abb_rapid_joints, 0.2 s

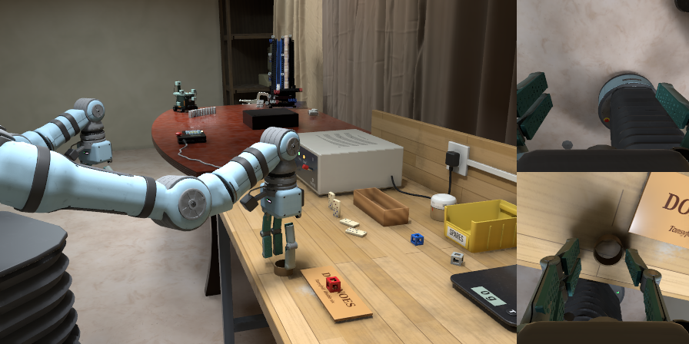R joints 59 21 50 11 -111 15, 513 -381 798, -1 0 -100, -50 -87 0, 56. L joints 67 0 45 0 -112 0, 552 212 829, 0 0 -100, 0 -100 0, 120. Torso joints 218. Camera -227 -792 1211, 82 51 -27, 52 -85 -3
T_ROB_R: MoveAbsJ [59.4,21.2,49.6,11.3,-110.7,15.5], vmax, fine, tool0;
T_ROB_R: g_MoveTo 56.0;
T_ROB_L: MoveAbsJ [66.6,0.0,45.4,0.0,-112.1,0.1], vmax, fine, tool0;
T_ROB_L: g_MoveTo 120.0;
Set_torso [217.6];

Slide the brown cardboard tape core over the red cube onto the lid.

T_ROB_R: MoveAbsJ [59.1,21.8,49.3,11.7,-110.2,15.0], vmax, fine, tool0;
